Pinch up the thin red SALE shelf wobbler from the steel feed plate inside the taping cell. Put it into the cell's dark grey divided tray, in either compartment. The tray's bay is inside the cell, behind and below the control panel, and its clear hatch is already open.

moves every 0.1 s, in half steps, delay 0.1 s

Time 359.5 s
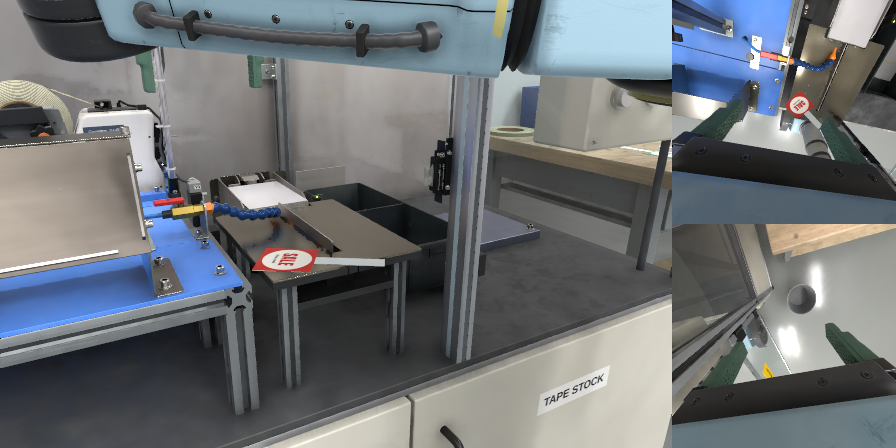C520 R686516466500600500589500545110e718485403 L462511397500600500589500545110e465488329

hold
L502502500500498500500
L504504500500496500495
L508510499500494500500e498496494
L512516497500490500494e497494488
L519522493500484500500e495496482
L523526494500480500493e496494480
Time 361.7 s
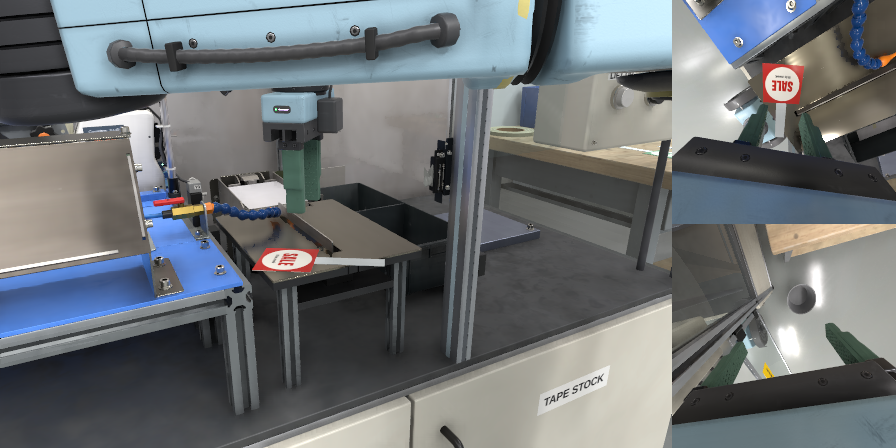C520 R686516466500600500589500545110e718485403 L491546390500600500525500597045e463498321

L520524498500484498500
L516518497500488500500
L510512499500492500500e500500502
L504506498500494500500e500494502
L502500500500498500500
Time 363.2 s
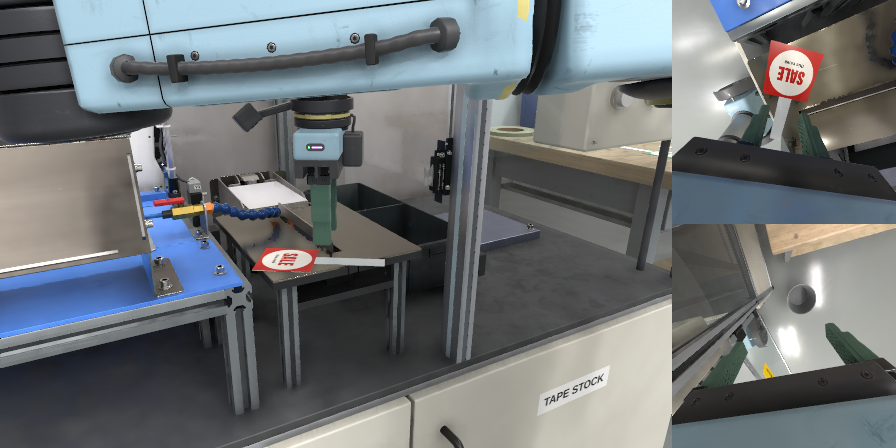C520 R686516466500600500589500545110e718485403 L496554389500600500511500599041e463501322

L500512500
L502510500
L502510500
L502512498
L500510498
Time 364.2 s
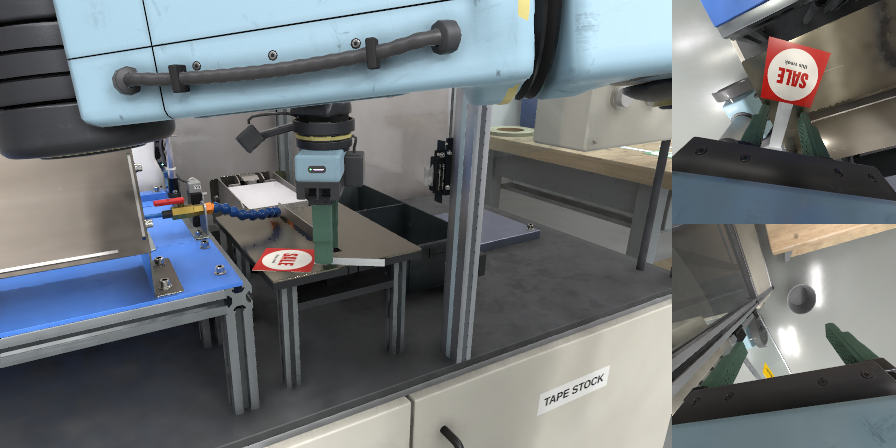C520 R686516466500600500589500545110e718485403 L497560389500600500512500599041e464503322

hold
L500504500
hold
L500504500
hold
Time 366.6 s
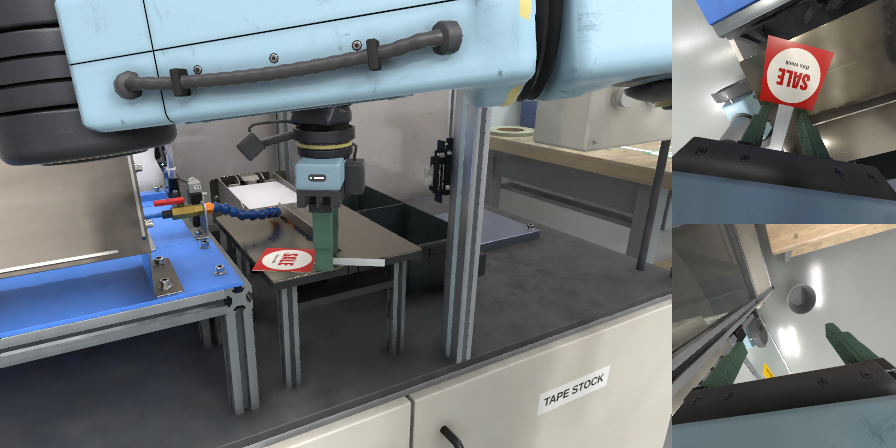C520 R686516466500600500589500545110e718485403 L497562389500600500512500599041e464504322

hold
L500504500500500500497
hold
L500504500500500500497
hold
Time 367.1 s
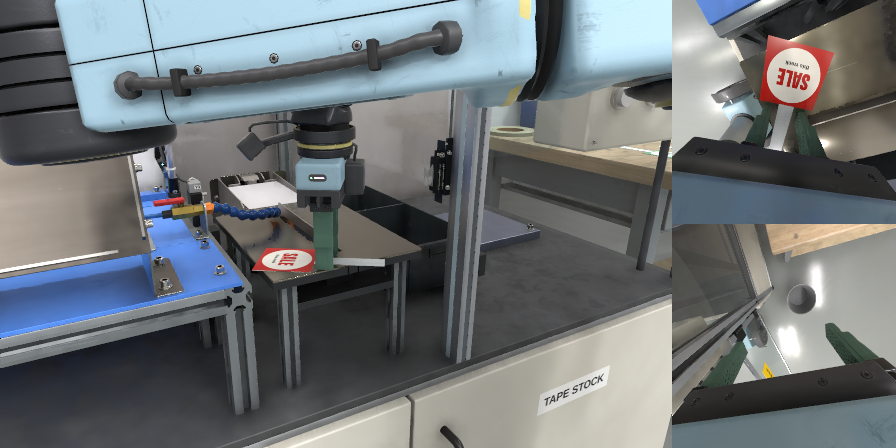C520 R686516466500600500589500545110e718485403 L497562389500600500512500599032e464504322

L500502500500500500497
hold
L500502500500500500497
hold
L500502500500500500497
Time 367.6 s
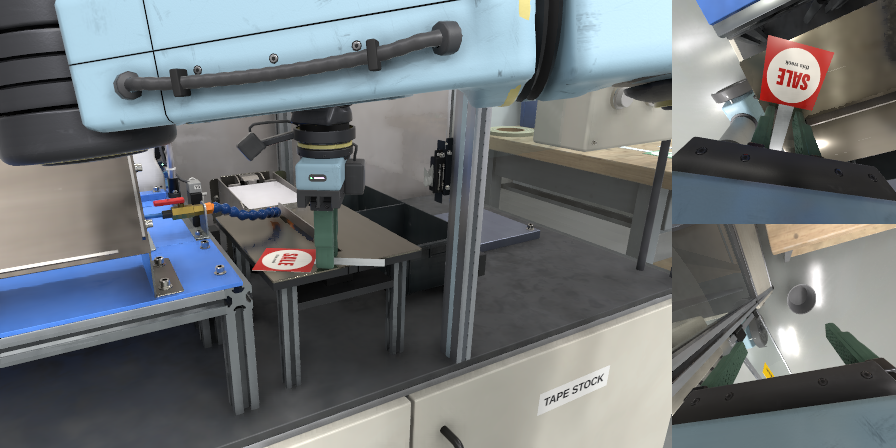C520 R686516466500600500589500545110e718485403 L497562389500600500512500599026e464504322

hold
L500502500500500500497
hold
L500502500500500500497
hold
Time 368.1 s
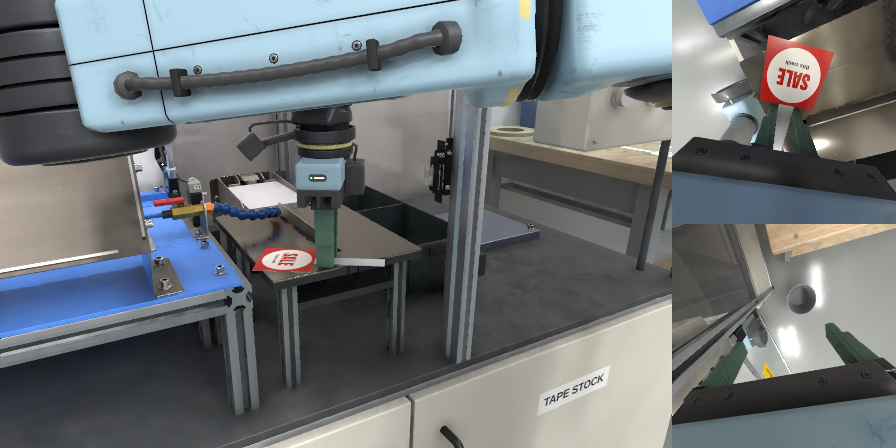C520 R686516466500600500589500545110e718485403 L497562389500600500512500599020e464504322

hold
hold
L500504500
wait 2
L500500500
L500496500
L500490500
L500484500
L498480500
L498476502
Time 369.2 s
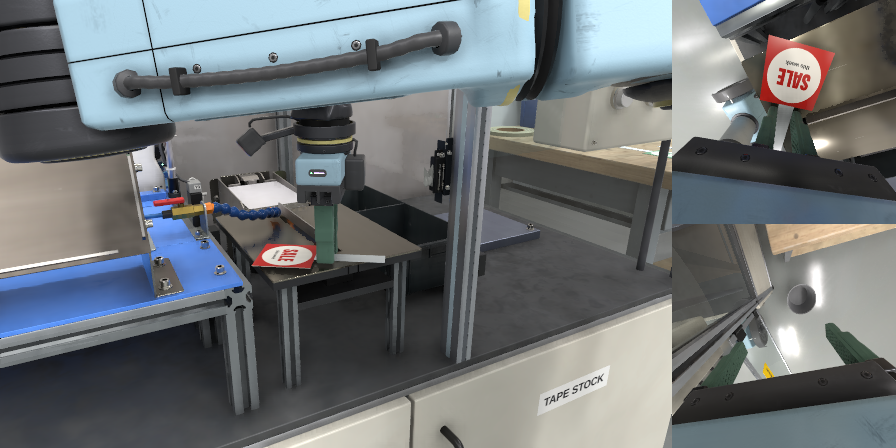C520 R686516466500600500589500545110e718485403 L497560389500600500512500599020e464503322

L498476504
L496478504
L496480504
L496482504
L498486504
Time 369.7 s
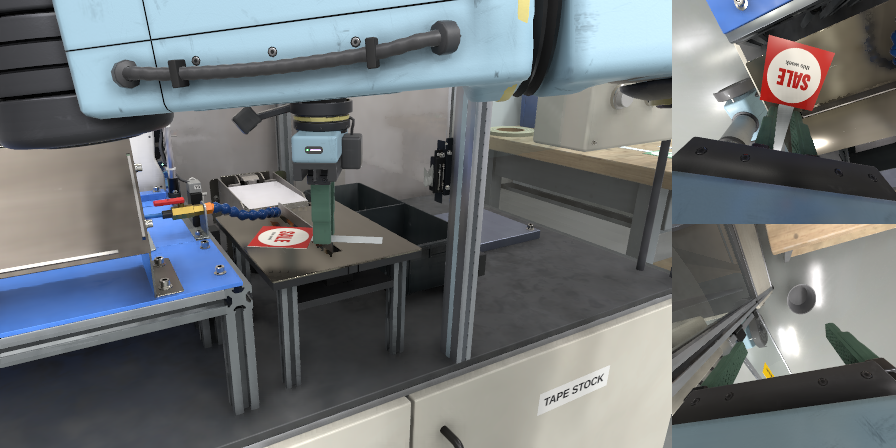C520 R686516466500600500589500545110e718485403 L496554389500600500512500599020e464501322

L498490502
L498496500
hold
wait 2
L500498502
L500494506500504500500
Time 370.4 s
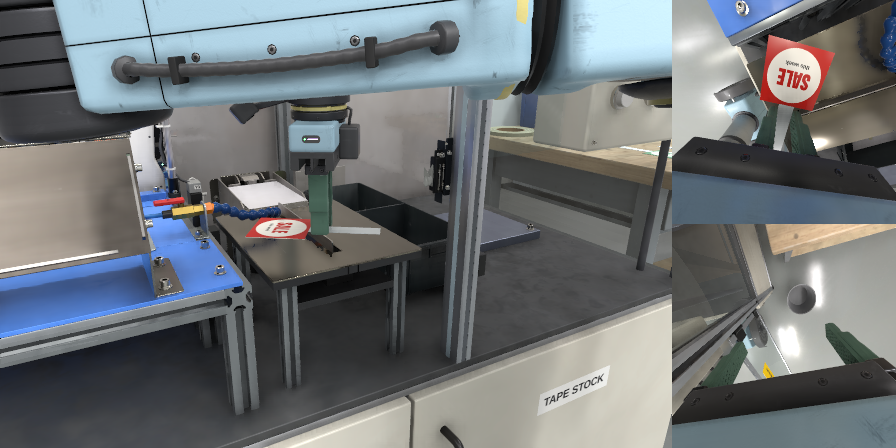C520 R686516466500600500589500545110e718485403 L495552390500600500512500599020e464500322

L499488512500508500500
L499486518500510500500
L500482522500512500500
L500476526500516498500
L500474532500520498500
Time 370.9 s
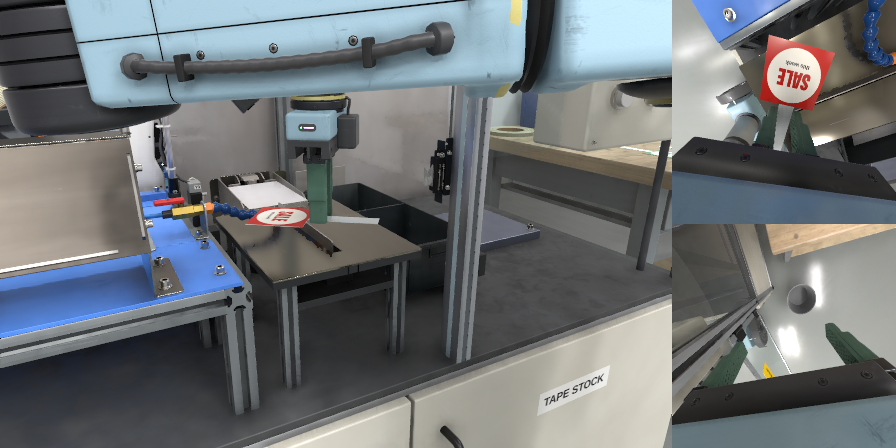C520 R686516466500600500589500545110e718485403 L495549393500600500519500598020e464499326

L501472538500522500500
L505472542502522500500
L507474545502524500500
L510484547502526498500
L512490549502528498500
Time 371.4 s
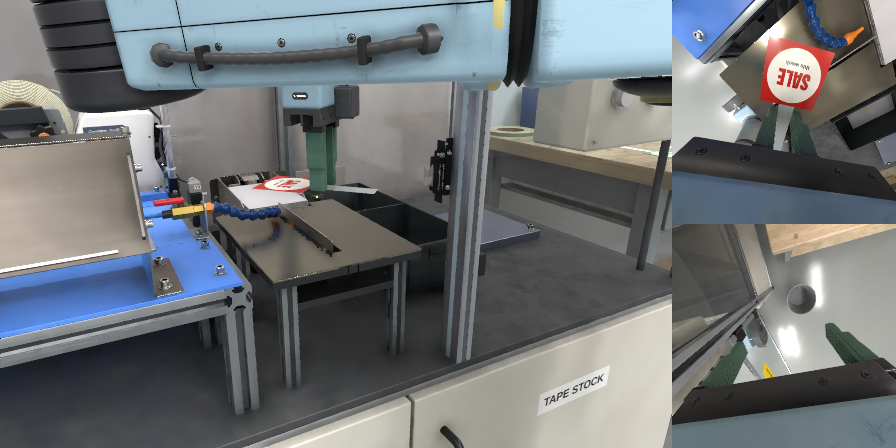C520 R686516466500600500589500545110e718485403 L496542403501600500539499592020e467497335

L516494553502530498500
L522494558504530498500e524490550
L528496560506530496500
L531496563508530497500
L537496563508530497500
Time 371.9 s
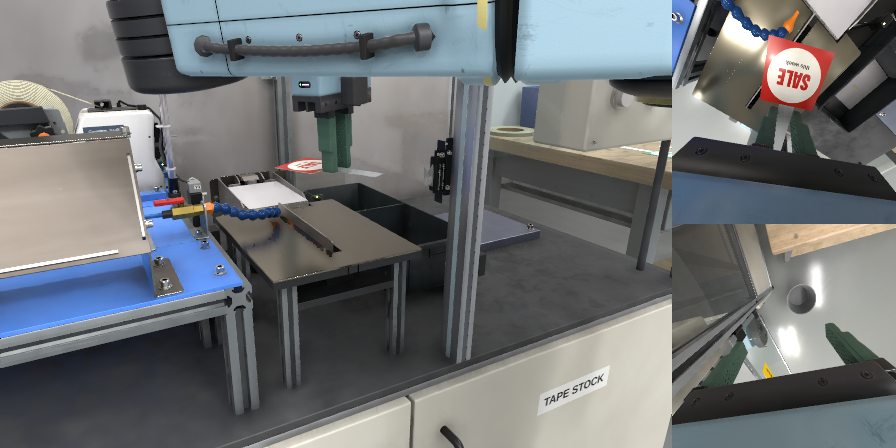C520 R686516466500600500589500545110e718485403 L501540418504600502562496578020e473495348

L539498563508528495500
L539500563508524495500
L539502561510520495500
L541506561510518495500
L544512559511516493500
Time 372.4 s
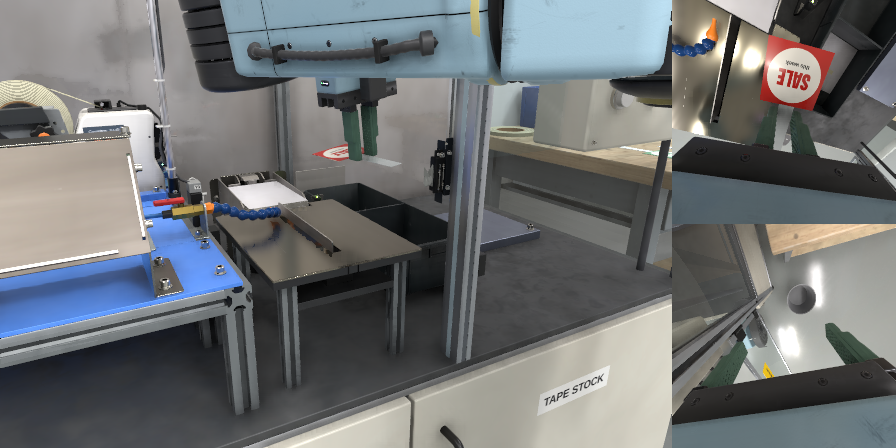C520 R686516466500600500589500545110e718485403 L511540435510599508579487560020e482496361

L546522558511514493500
L542528553511512493500
L537530547511510493500e530510524
L531532538508508495500e527512518
L524532530506504496500
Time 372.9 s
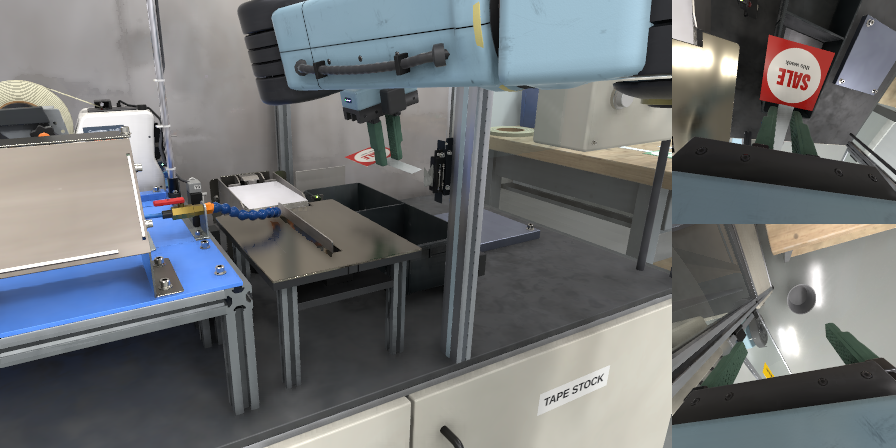C520 R686516466500600500589500545110e718485403 L522545450518597515585477548020e493500370

L518536523504502496500
L511536519504502496500
L509540515502502496500
L509538513
L505536508502500498500
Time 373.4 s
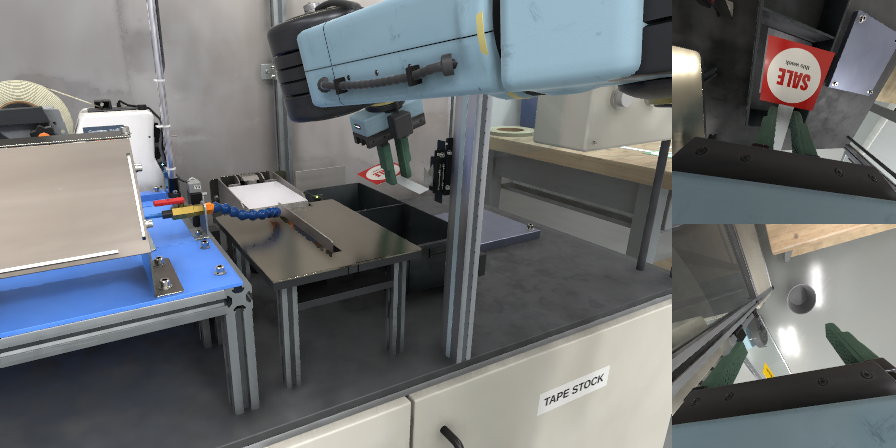C520 R686516466500600500589500545110e718485403 L527555457522596518585472544020e498505374

L502530506
L502526502
L502518502
L500510500
L500504500
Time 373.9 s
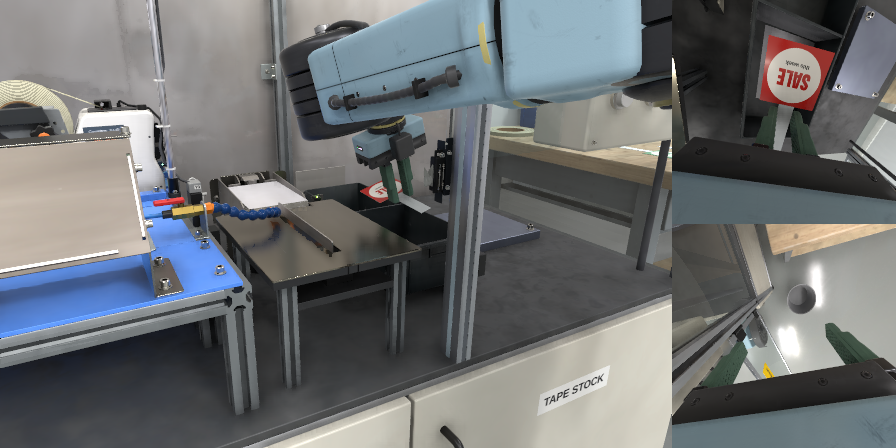C520 R686516466500600500589500545110e718485403 L528563458523595519585471544020e500509374

L500502500
hold
hold
L500504500
L500508500
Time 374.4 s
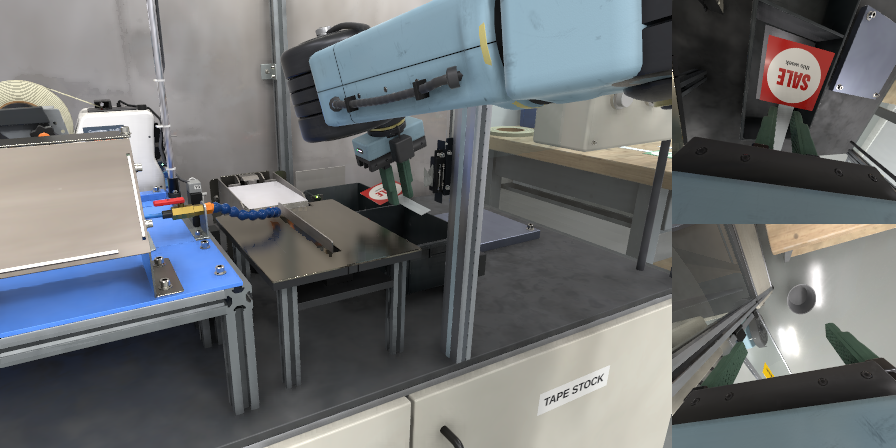C520 R686516466500600500589500545110e718485403 L528564458523595519585471544020e501509374

L500518500
L500524500
L502530500
L502534500
L502538500
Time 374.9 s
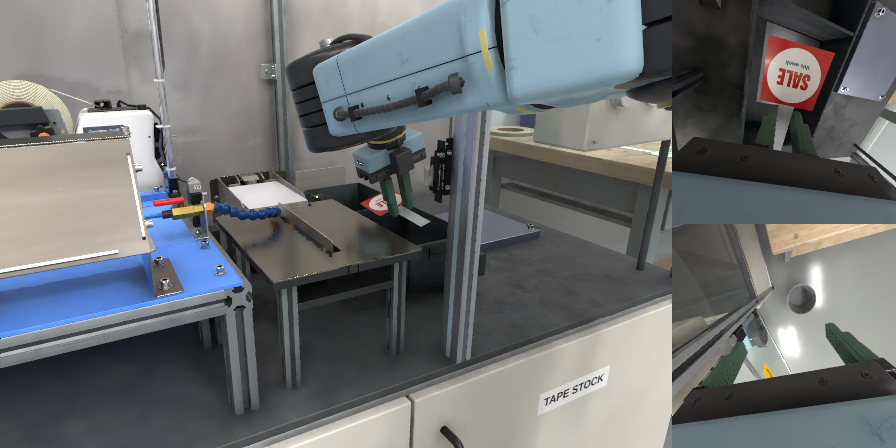C520 R686516466500600500589500545110e718485403 L528569458523595519585471544020e502512374

L500540500
L500538500
L500536500
L500530500
L500528498
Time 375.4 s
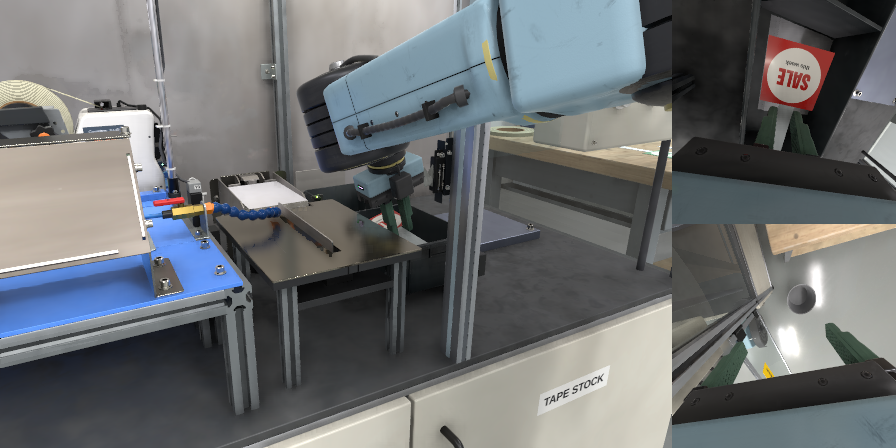C520 R686516466500600500589500545110e718485403 L528580458523595519585471544020e504517374

L502520500
L502512500
L500506500
hold
hold
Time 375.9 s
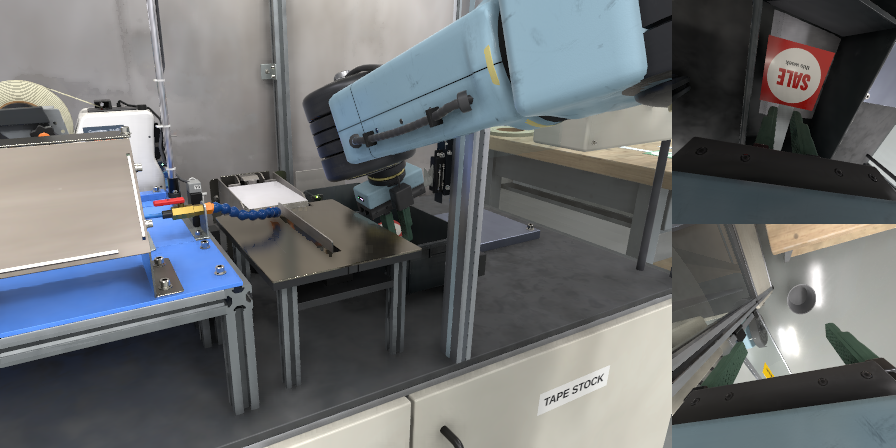C520 R686516466500600500589500545110e718485403 L528583458523595519585471544020e506519374

hold
L502502500
L500506500
L500510500
L500512502
L502512502
L500512500
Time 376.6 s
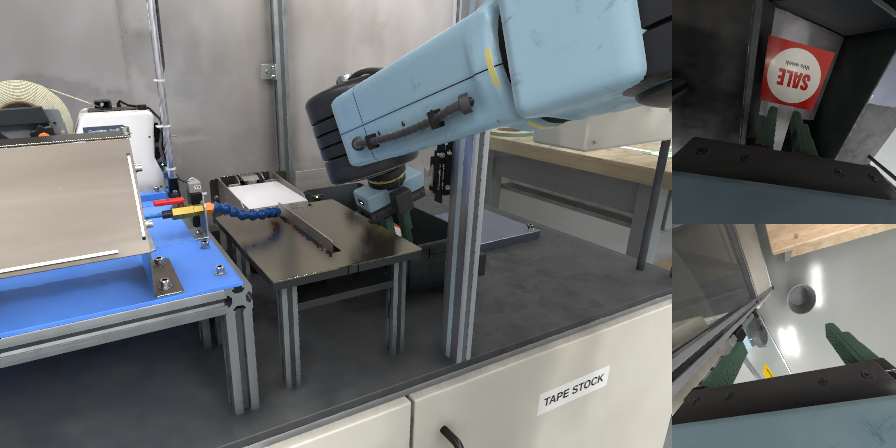C520 R686516466500600500589500545110e718485403 L528585458523595519585471544020e507520375

L500510500
L500510500e502498502
L502510500
L500510500
L500510500
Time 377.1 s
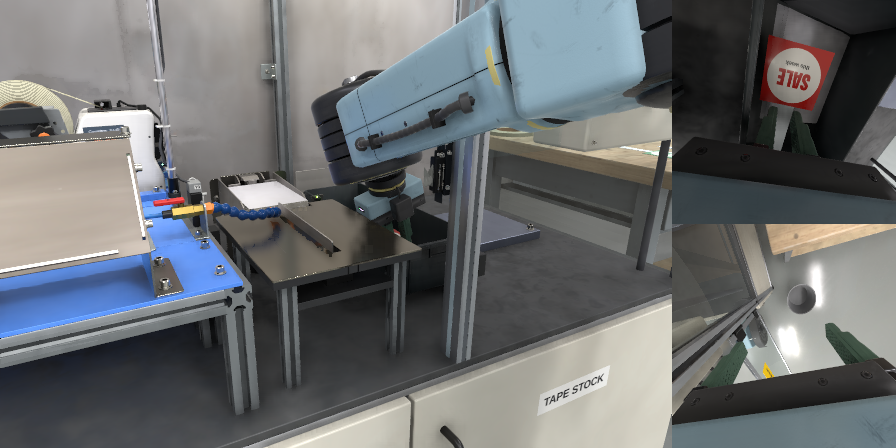C520 R686516466500600500589500545110e718485403 L528588458523596519585471544020e508521375

L500508500
L502506500
L502506500
L500508500
L498508500
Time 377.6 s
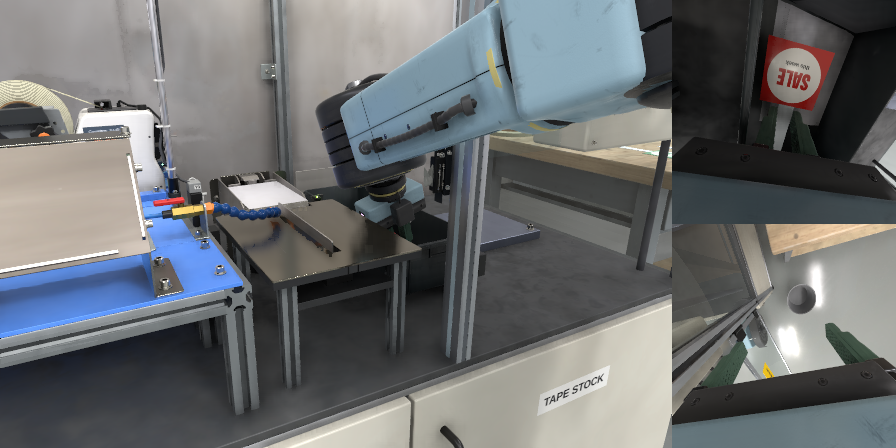C520 R686516466500600500589500545110e718485403 L529590458523595519585471544020e509522375

L500506500
hold
hold
hold
L500500500500500500512
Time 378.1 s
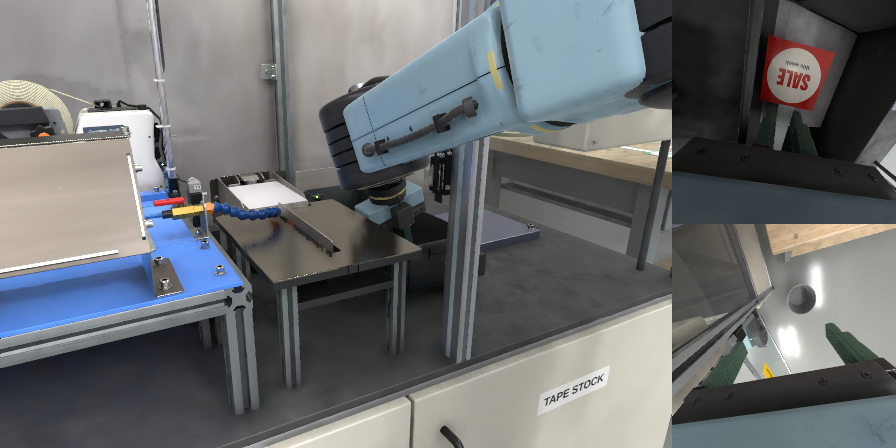C520 R686516466500600500589500545110e718485403 L529592458523595519585471544020e510522375

hold
hold
hold
hold
hold
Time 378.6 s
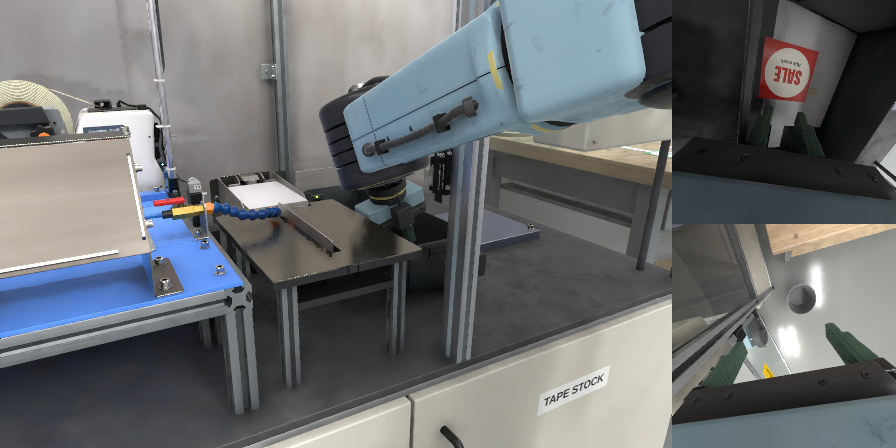C520 R686516466500600500589500545110e718485403 L529592458523595519585471544032e510522375

L500496500
L500488500
L498478500
L498470500
L498460500
L500450500
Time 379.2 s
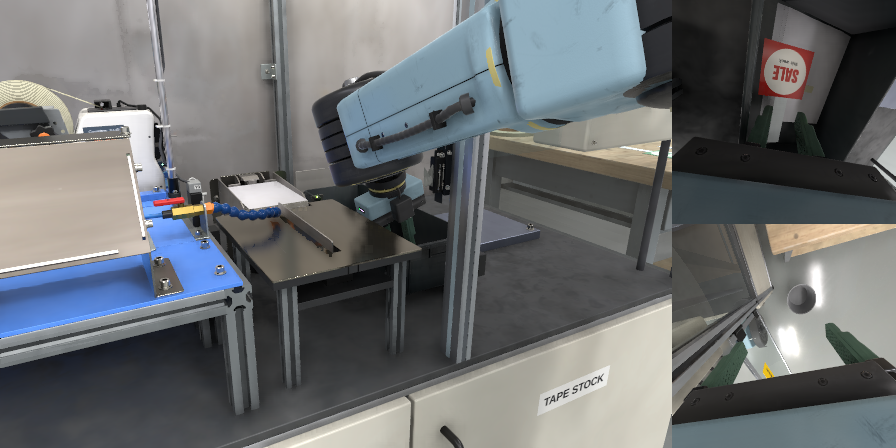C520 R686516466500600500589500545110e718485403 L529587458523595519585471544032e507520375

L500444500
L498436500
L496428496e476464498
L493420491500502500512e472456498
L491418489498502502500
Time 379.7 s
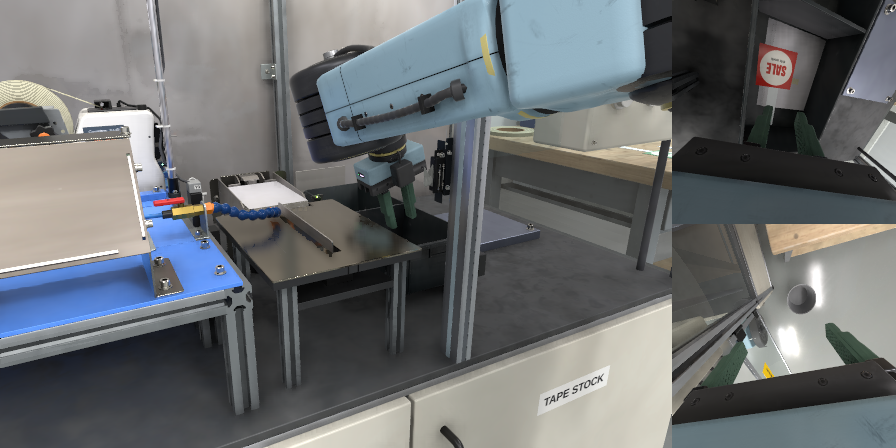C520 R686516466500600500589500545110e718485403 L528571458523595520585471544032e502513374

L487420485498500502533
L480424478498500502500
L470430470496500504536
L459432459493500508500
L450438448491502509526
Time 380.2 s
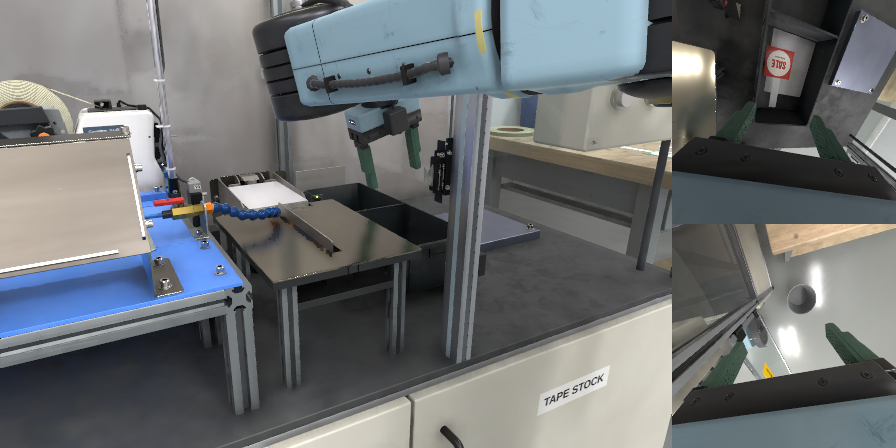C520 R686516466500600500589500545110e718485403 L523550453520596518586474544084e494503371

L440446439489502509500e456462467
L439456437489500509500
L441464437489500509500
L444470440491500509500
L446476442491500509500
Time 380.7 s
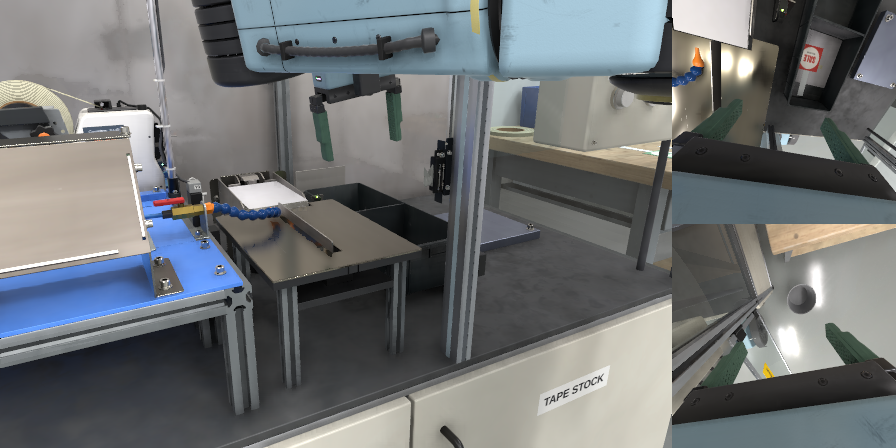C520 R686516466500600500589500545110e718485403 L508537437512599509588485545110e482495361

L448480444491500507500
L452484448493502508500
L454486450493502508500
L457490453494500506500
L461494457496500506500e479488462
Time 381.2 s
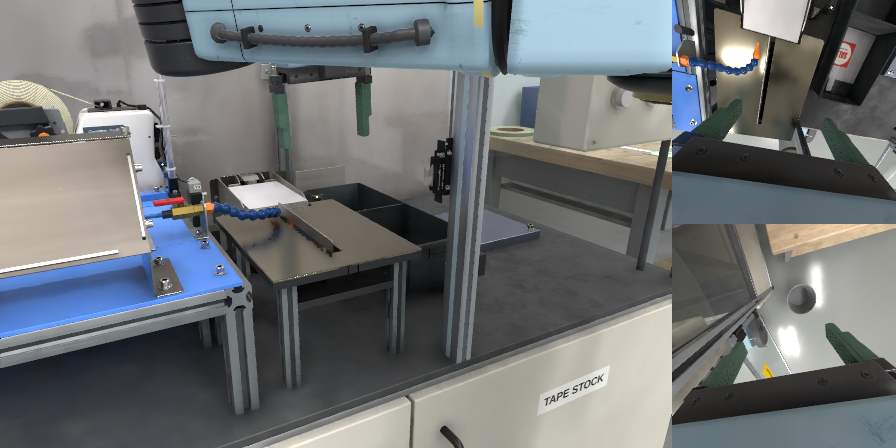C520 R686516466500600500589500545110e718485403 L495531422504600503589495545110e474492350

L467496465496500504500
L474496474496500504500
L481498481
L489502487
L494502494
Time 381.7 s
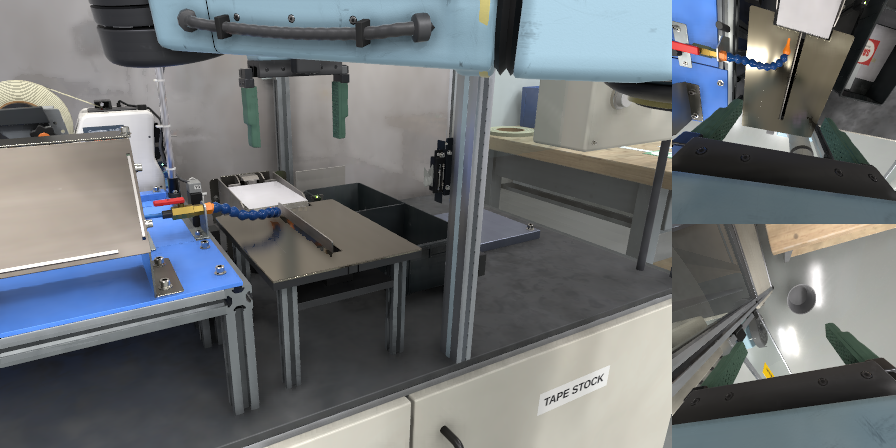C520 R686516466500600500589500545110e718485403 L487530413501600500589500545110e470490342

hold
hold
hold
hold
hold
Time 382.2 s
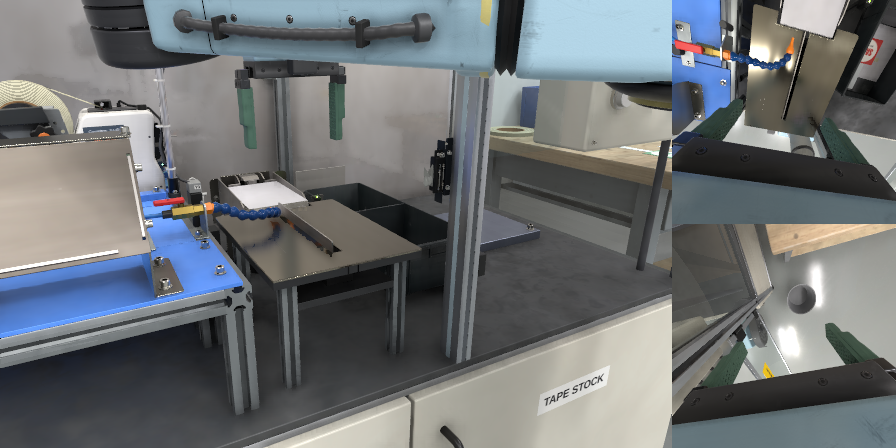C520 R686516466500600500589500545110e718485403 L486530413501600500589500545110e470491341

hold
hold
hold
hold
hold
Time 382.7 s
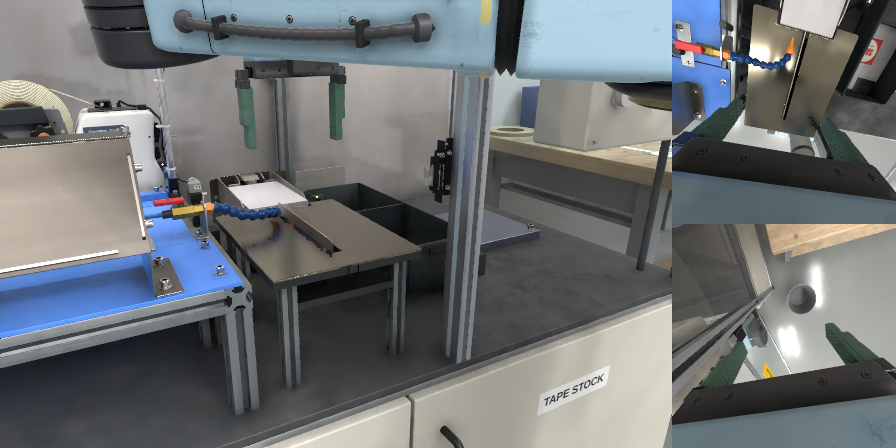C520 R686516466500600500589500545110e718485403 L486530413501600500589500545110e470491342

done
